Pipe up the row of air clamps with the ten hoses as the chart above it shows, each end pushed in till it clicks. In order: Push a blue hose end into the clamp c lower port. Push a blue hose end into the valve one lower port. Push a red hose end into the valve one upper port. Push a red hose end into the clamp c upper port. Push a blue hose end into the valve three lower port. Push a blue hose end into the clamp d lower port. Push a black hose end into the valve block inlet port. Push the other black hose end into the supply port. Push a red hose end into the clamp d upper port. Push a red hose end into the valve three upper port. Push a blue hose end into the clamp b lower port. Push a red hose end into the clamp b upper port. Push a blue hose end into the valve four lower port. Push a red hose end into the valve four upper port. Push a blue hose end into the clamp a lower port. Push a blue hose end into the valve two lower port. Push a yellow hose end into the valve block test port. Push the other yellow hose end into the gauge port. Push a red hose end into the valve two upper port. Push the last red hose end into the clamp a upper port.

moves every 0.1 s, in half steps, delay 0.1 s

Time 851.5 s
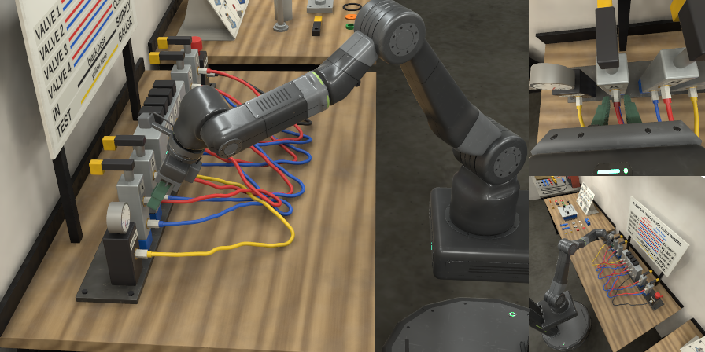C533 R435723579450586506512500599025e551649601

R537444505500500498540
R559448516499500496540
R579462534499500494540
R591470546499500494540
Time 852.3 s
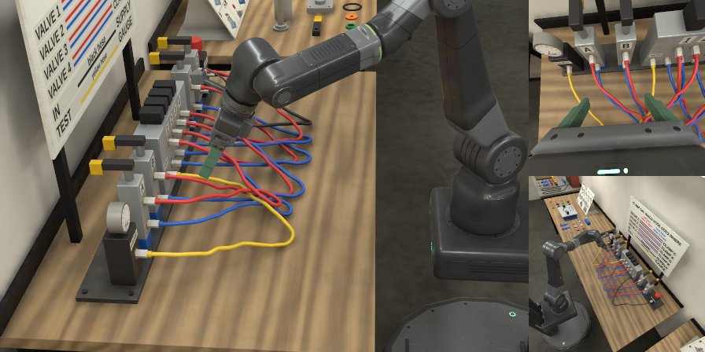C533 R467709594456590505512500599100e579632615

R600480541499500492500
R595478544499500492500
R587476545501500492500
R576482540501500492500
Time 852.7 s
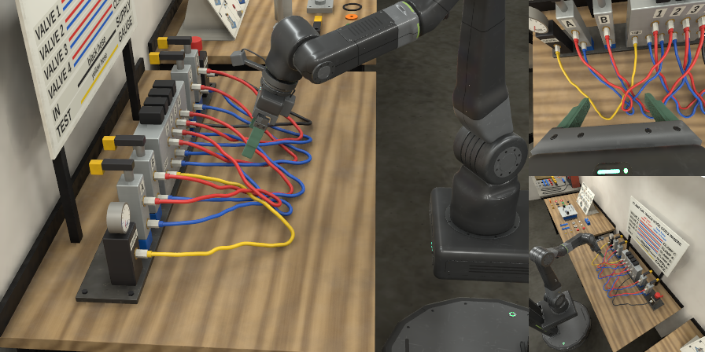C533 R487704603461592505512500599100e597628623

R565488532499500494500
R546494524499500496500
R530498516
R515500506
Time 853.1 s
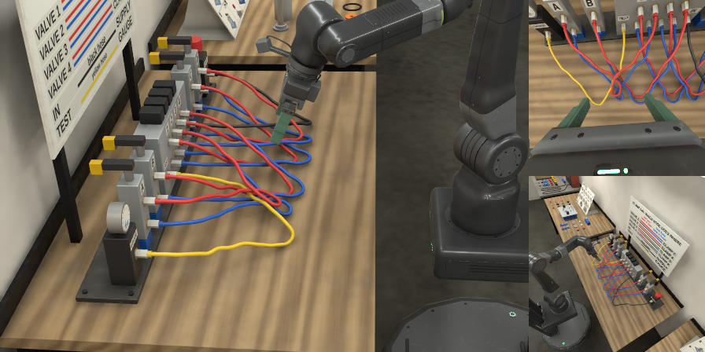C533 R497703608463593504512500599100e606627628

R508500501
hold
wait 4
R498500500
hold
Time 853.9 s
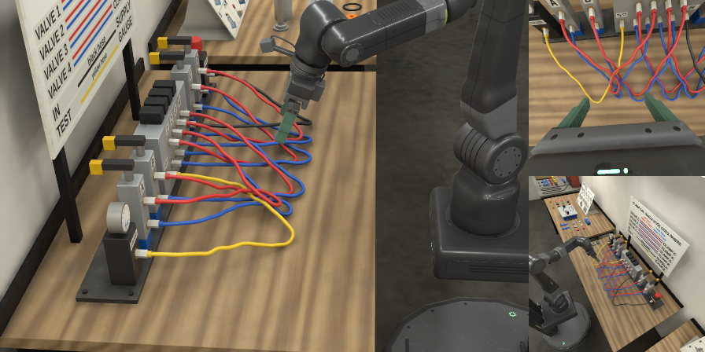C533 R498703608464593504512500599100e607627628

hold
hold
R501500490
R499502480
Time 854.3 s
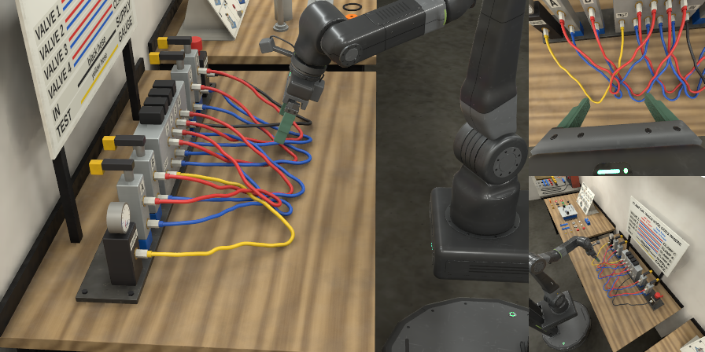C533 R498703608464593504512500599100e606627628

R497502466
R496500456
R493500450
R494500454
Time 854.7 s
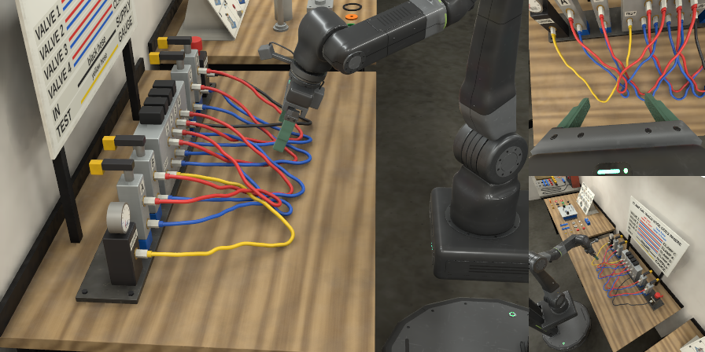C533 R497703599464593505512500599100e603627626

R495500464
R499498476
R501500490
hold
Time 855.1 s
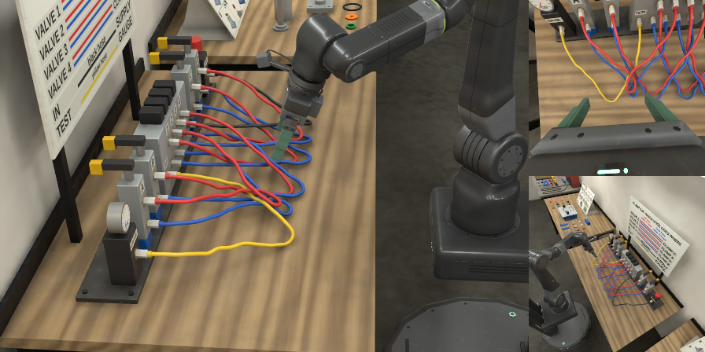C533 R497703593464593505512500599100e601627624

R500500502
hold
hold
hold
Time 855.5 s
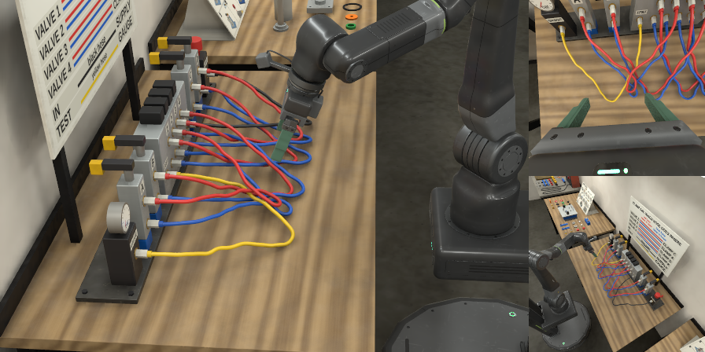C533 R496703593464593504512500599100e601627624

hold
hold
hold
hold
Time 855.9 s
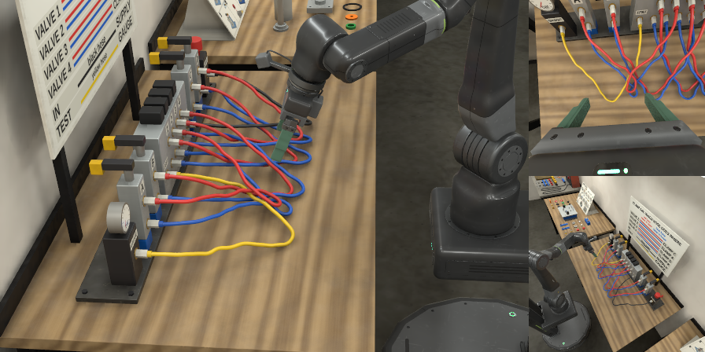C533 R496703593464593504512500599100e601627624

done
